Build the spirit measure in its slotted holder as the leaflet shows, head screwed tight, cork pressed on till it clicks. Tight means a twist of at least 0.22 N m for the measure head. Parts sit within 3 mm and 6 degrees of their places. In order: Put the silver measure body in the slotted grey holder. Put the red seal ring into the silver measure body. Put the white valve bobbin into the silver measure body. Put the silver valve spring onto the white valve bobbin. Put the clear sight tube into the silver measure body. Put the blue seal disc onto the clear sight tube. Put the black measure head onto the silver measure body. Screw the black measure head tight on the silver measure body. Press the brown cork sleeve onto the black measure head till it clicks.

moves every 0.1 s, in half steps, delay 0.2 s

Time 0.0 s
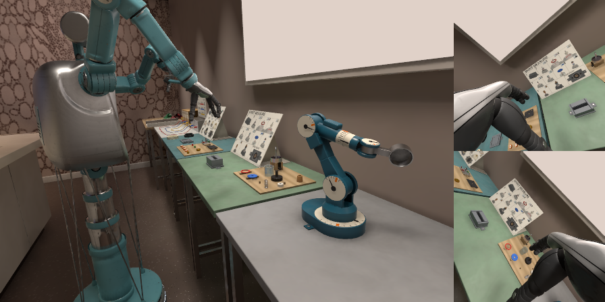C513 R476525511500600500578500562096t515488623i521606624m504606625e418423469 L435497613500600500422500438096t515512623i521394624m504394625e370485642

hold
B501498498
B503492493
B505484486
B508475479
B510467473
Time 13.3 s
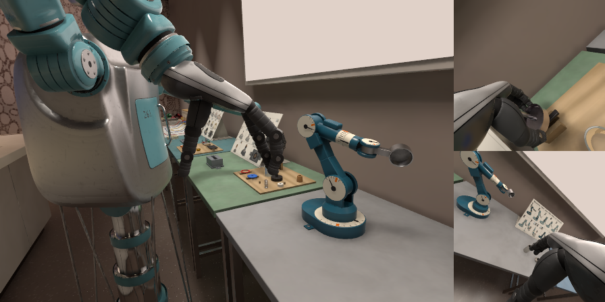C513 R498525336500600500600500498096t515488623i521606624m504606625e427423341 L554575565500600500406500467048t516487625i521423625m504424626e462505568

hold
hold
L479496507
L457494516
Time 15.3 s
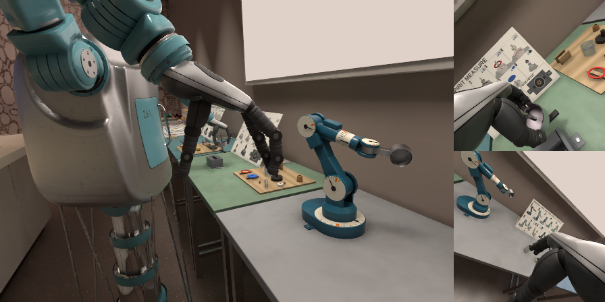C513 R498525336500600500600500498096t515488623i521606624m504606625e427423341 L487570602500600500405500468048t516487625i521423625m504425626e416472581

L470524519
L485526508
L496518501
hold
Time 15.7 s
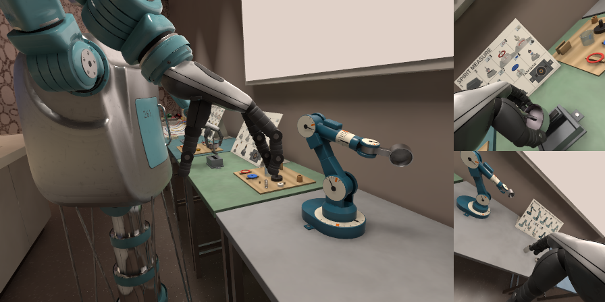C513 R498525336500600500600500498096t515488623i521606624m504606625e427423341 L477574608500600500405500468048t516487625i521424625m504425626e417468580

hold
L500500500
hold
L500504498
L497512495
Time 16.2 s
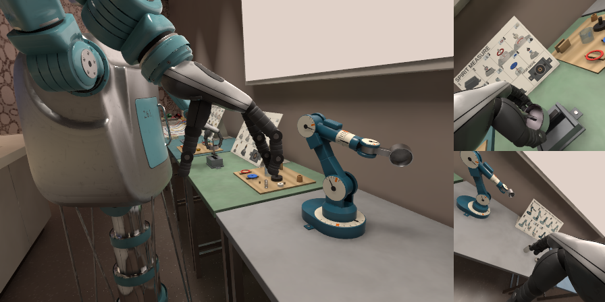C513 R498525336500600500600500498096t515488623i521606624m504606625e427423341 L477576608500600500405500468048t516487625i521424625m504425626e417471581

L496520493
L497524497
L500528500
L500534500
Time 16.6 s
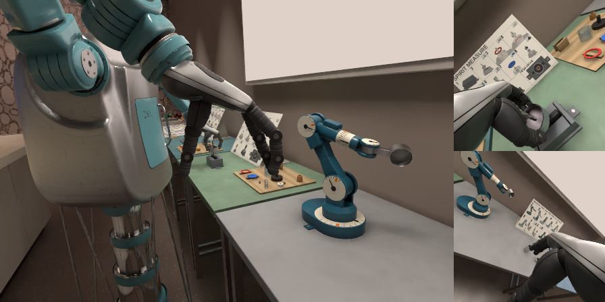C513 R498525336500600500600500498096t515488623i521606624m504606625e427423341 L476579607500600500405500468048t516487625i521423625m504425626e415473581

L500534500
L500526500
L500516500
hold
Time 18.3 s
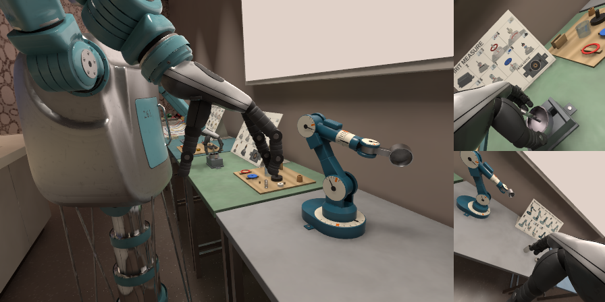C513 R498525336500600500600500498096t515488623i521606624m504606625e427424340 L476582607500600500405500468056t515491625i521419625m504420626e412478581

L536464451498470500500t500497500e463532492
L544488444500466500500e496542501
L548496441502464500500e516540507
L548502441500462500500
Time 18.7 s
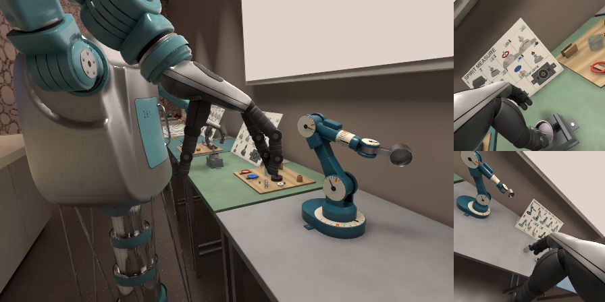C513 R498525336500600500600500498096t515488623i521606624m504606625e427423340 L480569600499600500411499454064t515494625i521414625m504414626e401479578

L546504444500462500500
L542506445500462500500
L542506445500462500500
L544506444500460500500
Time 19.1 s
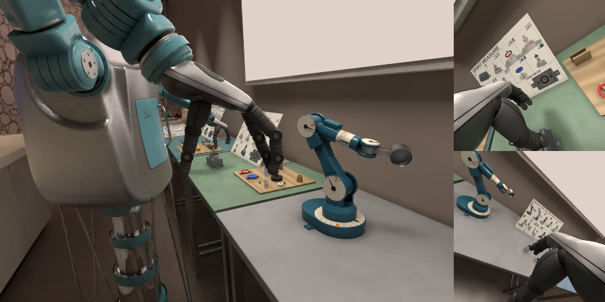C513 R498525336500600500600500498096t515488623i521606624m504606625e427423341 L490569588500600500426500432064t515493625i521414625m504414626e408486580

L544510444500460500500
L544510442500462500500
L545512440500462500500
L550518435500462500500
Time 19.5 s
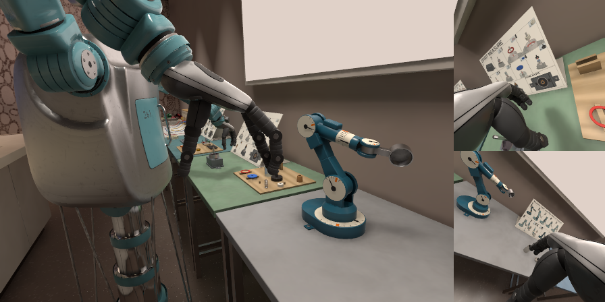C513 R498525336500600500600500498096t515488623i521606624m504606625e427423341 L499570577500600500448500414064t515493625i521414625m504414626e427488582

L553526430500462500500e632506459
L550536435500470500500
L541546449500484500500
L525550465500494500500
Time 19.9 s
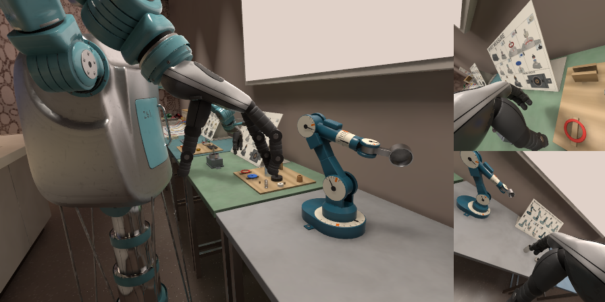C513 R498525336500600500600500498096t515488623i521606624m504606625e427423341 L509574563500600500473500404064t515493625i521414625m504414626e452489577

L511544485
L503528495
L500512500
L500502500
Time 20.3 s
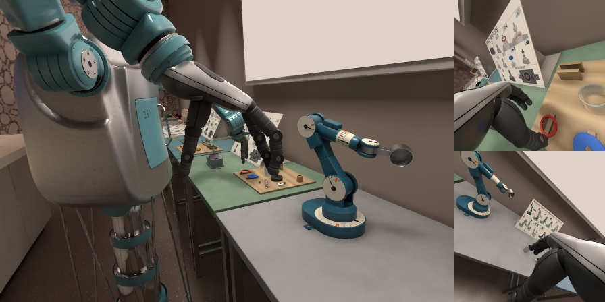C513 R498525336500600500600500498096t515488623i521606624m504606625e427423341 L515584556500600500481500402064t515493625i521414625m504414626e466494569

hold
hold
L498516500t500501500
L498532500t500496500i500503500m500502500
L498544500t500499500i500501500m500501500
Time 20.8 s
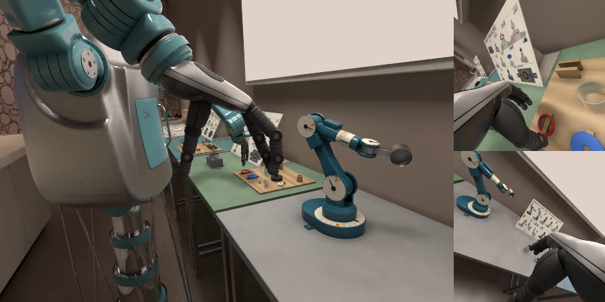C513 R498525336500600500600500498096t515488623i521606624m504606625e427423341 L515585556500600500481500402064t515493625i521414625m504414626e466494569

L500546502t500497500i500502500m500502500
L500540500t500493500i500505500m500504500e513516487
L500530500498500500500t500496500i500504500e512510489
L500516500t500496500
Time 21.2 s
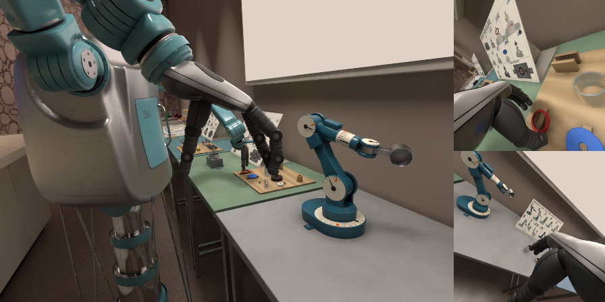C513 R498525336500600500600500498096t515488623i521606624m504606625e427423341 L515593556500600500481500402061t515491625i521415625m504415626e468498566

Lt499500500
hold
Lt500501500
hold
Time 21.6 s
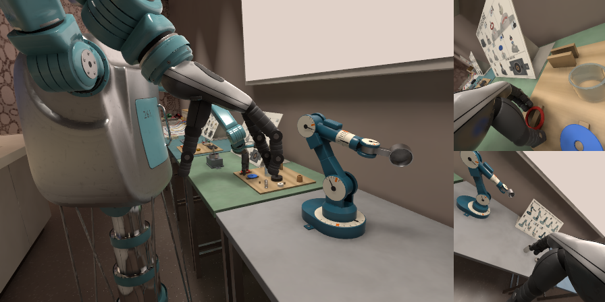C513 R498525336500600500600500498096t515488623i521606624m504606625e427423341 L515597556500600500481499402052t515487625i521419626m504419626e469500565

Lt500496500i500505500m500506500
hold
Lt500496500i500505500m500506500
Lt500496500i500505500m500506500
Lt500495500i500505500m500506500
Lt500500499i500501500m500506500
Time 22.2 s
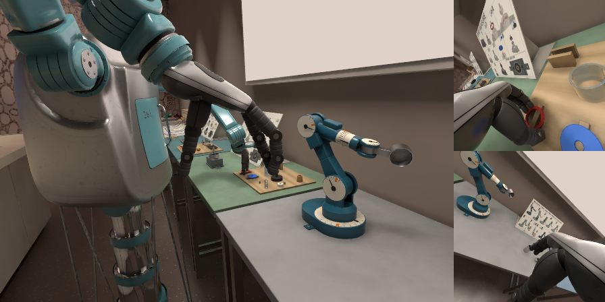C513 R498525336500600500600500498096t515488623i521606624m504606625e427423341 L515597556500600500481500402044t515484625i521424626m504425626e469500565

L500494500t500497499i500502499m500501499
L500486500t500494499i500503499m500501499
L500472500
L500458500
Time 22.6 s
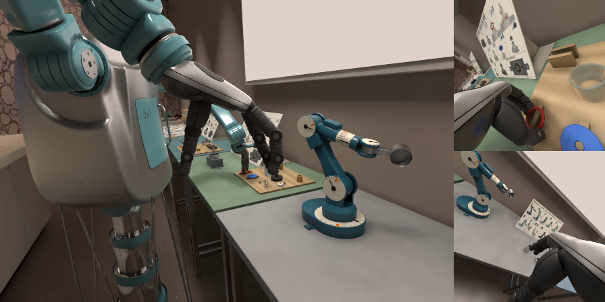C513 R498525336500600500600500498096t515488623i521606624m504606625e427423341 L515597556500600500481500402041t515484624i521426625m504429626e469500565

L500452498t500495500
L500454498
L500466500
hold
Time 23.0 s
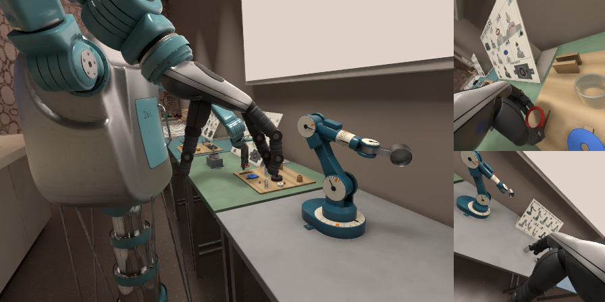C513 R498525336500600500600500498096t515488623i521606624m504606625e427423341 L515589556500600500481500402040t515483624i521426625m504428625e467496568

L500496500
hold
hold
L489484515500508500500
L475468533500516500500
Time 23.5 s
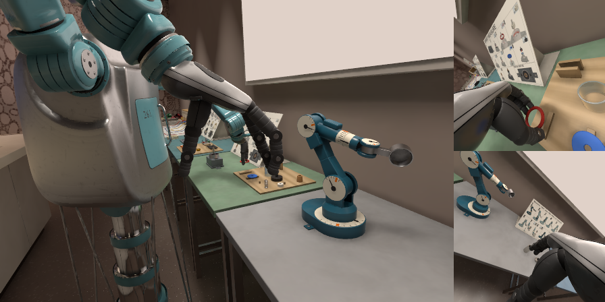C513 R498525336500600500600500498096t515488623i521606624m504606625e427423341 L515585556500600500481500402040t515483625i521426625m504428625e465494569

L462456550500526500500
L454454558500534500500
L454458558500540500500
L456462558500540500500
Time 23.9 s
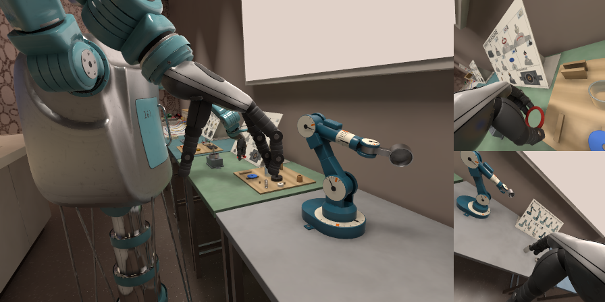C513 R498525336500600500600500498096t515488623i521606624m504606625e427423341 L512580560500600500473500404040t515483625i521426625m504428625e455491575

L456468558500540500500
L456472558500538500500
L456478556500538500500
L456484558500540500500
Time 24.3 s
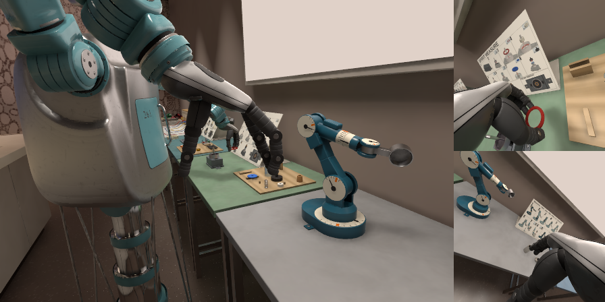C513 R498525336500600500600500498096t515488623i521606624m504606625e427423341 L501571574500600500445500417040t515483625i521426625m504428625e430488582

L455490560500540500500
L453494560500540500500
L449498563500540500500
L450500565500538500500
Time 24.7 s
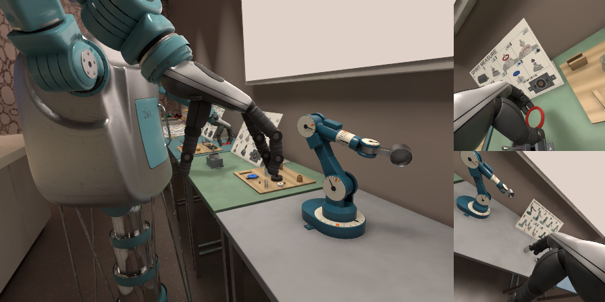C513 R498525336500600500600500498096t515488623i521606624m504606625e427423341 L492567586499600500424499435040t515483625i521426625m504428625e409486580

L460502557500528500500e484470493
L471504544501520498500
L475506535500516498500
L474506531500514500500e513470501
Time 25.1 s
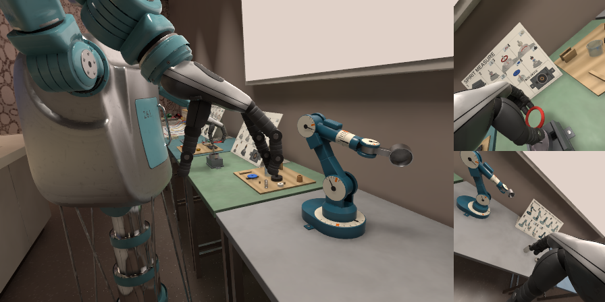C513 R498525336500600500600500498096t515488623i521606624m504606625e427423341 L482567598499600500410499457040t515483625i521426625m504428625e401479578

L478512530500512500500e515484503
L485534522e522504507
L491556512
L497554503
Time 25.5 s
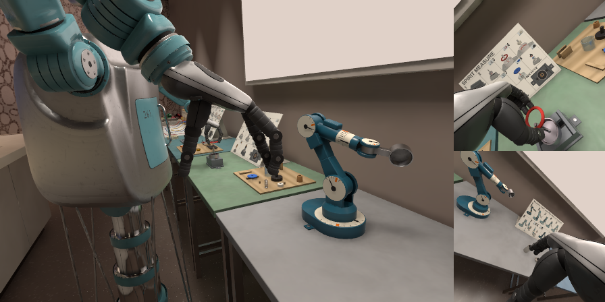C513 R498525336500600500600500498096t515488623i521606624m504606625e427423341 L477569605500600500406500466040t515483625i521426625m504428625e403474578

L498540500
L498520500
L498506500502500501500
L500500500
